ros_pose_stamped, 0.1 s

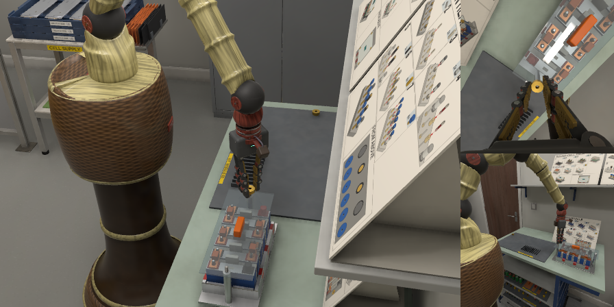R 526 -378 153, 0 0 -100, -81 -59 0, 25. Base. Camera 706 -1544 1136, -16 79 -59, 99 16 -4
pose: {position: {x: 0.5255, y: -0.3785, z: 0.1533}, orientation: {x: 0.891, y: -0.454, z: -0.002, w: 0.000}}
gripper: {position: 0.0249}
base: {forward: 0.0000, left: 0.0000, turn_left: 0.000}

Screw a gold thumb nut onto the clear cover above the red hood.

pose: {position: {x: 0.5251, y: -0.3777, z: 0.1488}, orientation: {x: 0.891, y: -0.454, z: -0.001, w: 0.001}}
gripper: {position: 0.0155}
